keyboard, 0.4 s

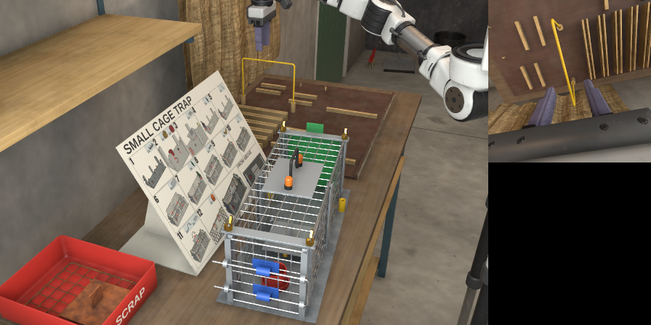R 45 512 1570, 0 100 -1, -39 -1 -92, 46. Base. Camera 732, -1 51 86, 100 2 0

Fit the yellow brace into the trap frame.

> a1 f12 w2
